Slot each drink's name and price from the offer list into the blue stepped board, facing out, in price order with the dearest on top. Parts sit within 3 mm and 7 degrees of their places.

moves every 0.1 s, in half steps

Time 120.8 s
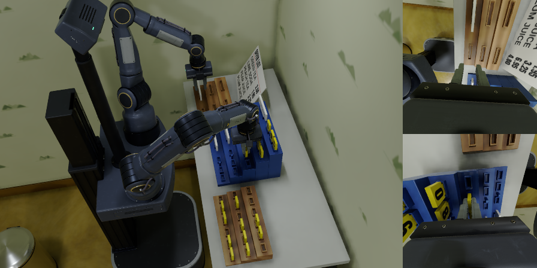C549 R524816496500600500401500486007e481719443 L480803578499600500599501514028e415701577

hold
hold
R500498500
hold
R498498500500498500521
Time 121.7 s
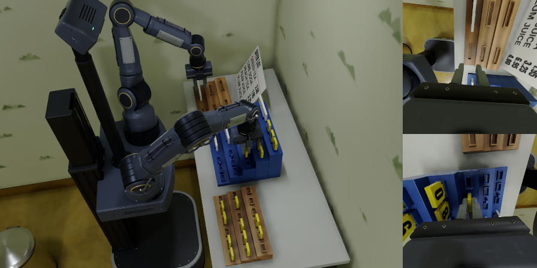C549 R524817496500600500401500485017e481719443 L480803578499600500599501514028e415701577

hold
R498494498
R498472498
R498446496
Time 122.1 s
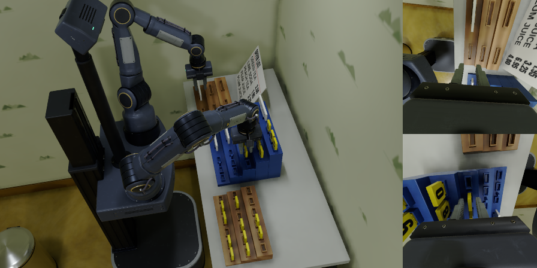C549 R524816496499600500401499485028e480718443 L480803578499600500599501514028e415701577

R490428485
R482428468
R469462443500502500500
R458502420
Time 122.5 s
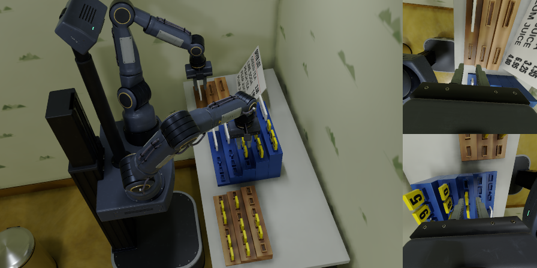C549 R521802489500600500401500486028e471712437 L480803578499600500599501514028e415701577

R456528413
R454534413
R454536413
R453536411
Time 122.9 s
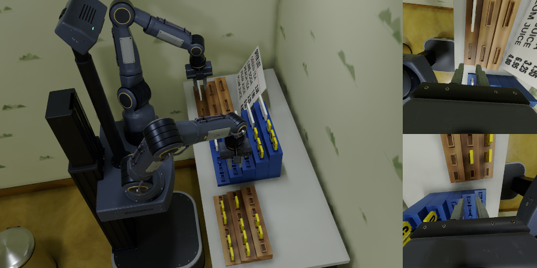C549 R513808472500600500401500486028e460709427 L480803578499600500599501514028e415701577

R454534415
R454534415
R459538422
R464546432
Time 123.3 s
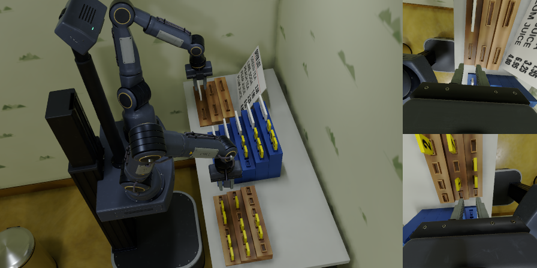C549 R502817452500600500401500486028e451707422 L480803578499600500599501514028e415701577

R477550456
R488548479
R493536493
R496520498
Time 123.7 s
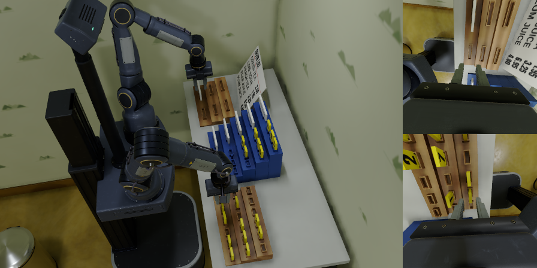C549 R499827446499600500401500486028e455709421 L480803578499600500599501514028e415701577

R498508500
hold
hold
R498514500
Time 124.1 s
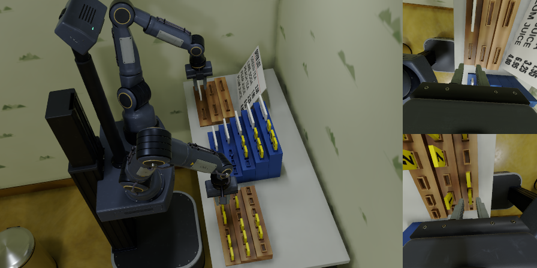C549 R499828446500600500401500486028e456709421 L480803578499600500599501514028e415701577

R500530498
R498534498
R498528500
R496520500
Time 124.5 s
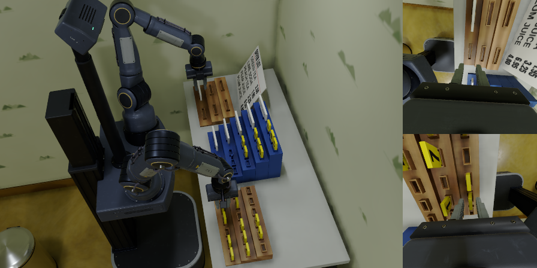C549 R499835446499600500401500486028e462712421 L480803578499600500599501514028e415701577

R498512500
R498508500
hold
hold
